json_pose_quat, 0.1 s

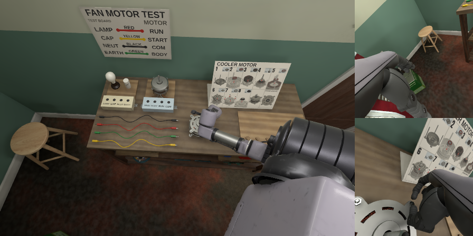R 263 -502 77, -1 0 -100, 1 -100 0, 5, tips 15 32 108, 22 59 110, 5 44 65, -12 42 58, -28 40 52. L 266 414 198, 0 0 -100, -99 -14 0, 96, tips 15 12 123, 26 -105 124, 5 -106 125, -16 -106 122, -40 -102 103. Base. Head -57 65. Camera 193 -51 953, 23 -35 -91, -84 -54 0
{"right": {"position": [0.263, -0.502, 0.077], "rotation": [0.001, -1.000, -0.005, 0.003], "gripper": 0.005, "thumb": [0.015, 0.032, 0.108], "index": [0.022, 0.059, 0.110], "middle": [0.005, 0.044, 0.065], "ring": [-0.012, 0.042, 0.058], "little": [-0.028, 0.040, 0.052]}, "left": {"position": [0.266, 0.414, 0.198], "rotation": [0.001, 0.755, -0.656, -0.001], "gripper": 0.096, "thumb": [0.015, 0.012, 0.123], "index": [0.026, -0.105, 0.124], "middle": [0.005, -0.106, 0.125], "ring": [-0.016, -0.106, 0.122], "little": [-0.040, -0.102, 0.103]}, "base": [0.000, 0.000, 0.000], "head": [-0.995, 1.134]}

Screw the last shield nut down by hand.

{"right": {"position": [0.264, -0.503, 0.077], "rotation": [0.003, -0.965, -0.263, -0.001], "gripper": 0.008, "thumb": [0.015, 0.031, 0.108], "index": [0.022, 0.062, 0.110], "middle": [0.005, 0.044, 0.071], "ring": [-0.012, 0.041, 0.063], "little": [-0.027, 0.038, 0.058]}, "left": {"position": [0.265, 0.414, 0.198]}}
